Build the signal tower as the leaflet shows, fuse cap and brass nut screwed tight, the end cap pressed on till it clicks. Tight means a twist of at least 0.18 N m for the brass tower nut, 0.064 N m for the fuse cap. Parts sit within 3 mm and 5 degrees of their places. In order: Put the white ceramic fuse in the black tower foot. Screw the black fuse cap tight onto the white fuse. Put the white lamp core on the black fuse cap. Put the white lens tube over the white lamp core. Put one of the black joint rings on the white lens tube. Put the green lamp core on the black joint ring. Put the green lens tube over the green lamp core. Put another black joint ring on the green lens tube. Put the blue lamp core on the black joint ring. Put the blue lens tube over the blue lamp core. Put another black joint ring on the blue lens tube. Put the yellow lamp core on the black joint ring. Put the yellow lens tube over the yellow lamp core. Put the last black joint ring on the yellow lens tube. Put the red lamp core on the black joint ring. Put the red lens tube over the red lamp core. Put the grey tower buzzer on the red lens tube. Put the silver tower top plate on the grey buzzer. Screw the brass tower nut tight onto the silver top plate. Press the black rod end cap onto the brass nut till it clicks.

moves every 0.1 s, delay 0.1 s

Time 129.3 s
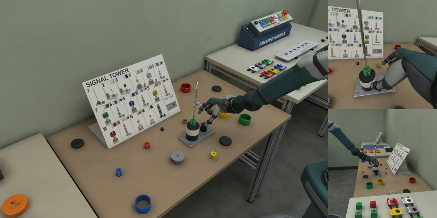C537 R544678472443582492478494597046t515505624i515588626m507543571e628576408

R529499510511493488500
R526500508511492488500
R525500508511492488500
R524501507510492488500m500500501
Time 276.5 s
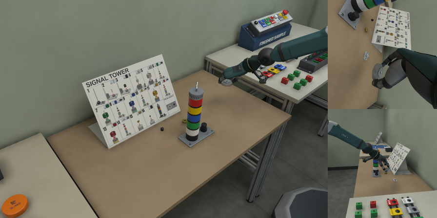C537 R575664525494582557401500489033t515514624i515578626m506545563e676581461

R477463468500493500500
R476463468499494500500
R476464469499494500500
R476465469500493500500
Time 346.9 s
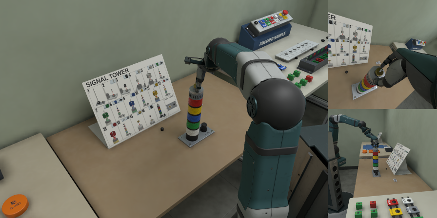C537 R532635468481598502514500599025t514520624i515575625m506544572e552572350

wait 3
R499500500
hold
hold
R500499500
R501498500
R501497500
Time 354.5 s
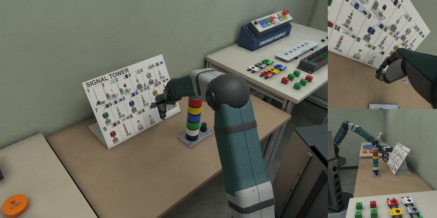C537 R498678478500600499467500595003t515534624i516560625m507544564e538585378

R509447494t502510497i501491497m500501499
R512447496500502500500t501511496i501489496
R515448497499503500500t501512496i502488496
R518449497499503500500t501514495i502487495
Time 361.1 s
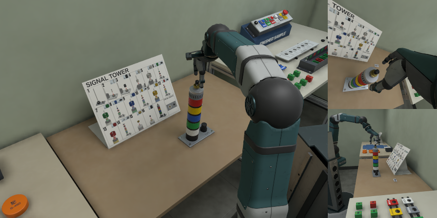C537 R533626467500600499488501599051t515501624i515592625m506543574e551572351

R503465478
R504467474
R504472474500501500500
R503479478
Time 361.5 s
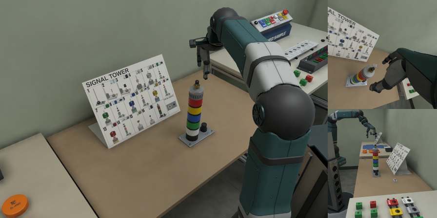C537 R534611457500600500488500599051t515501624i515592625m506543574e552571343

R502485484
R501490489499500500500
R500495495
hold
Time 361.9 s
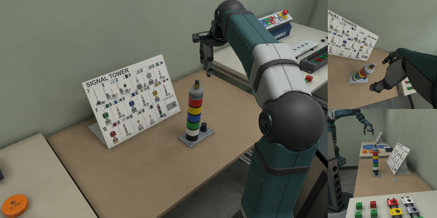C537 R535605451500600499488501599051t515501624i515592625m506543574e553570336

R500500500
hold
hold
hold
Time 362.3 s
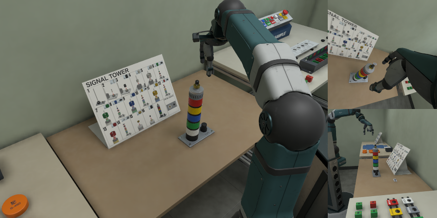C537 R535605450500600499488501599051t515501624i515592625m506543574e553570336

hold
hold
hold
hold
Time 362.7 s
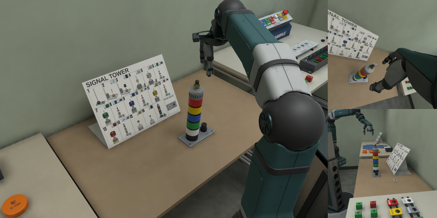C537 R535605450500600499488501599051t515501624i515592625m506543574e553570336

hold
hold
hold
hold
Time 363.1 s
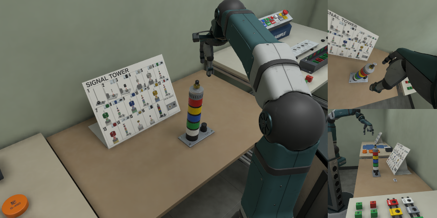C537 R535605450500600499488501599051t515501624i515592625m506543574e553570336

done
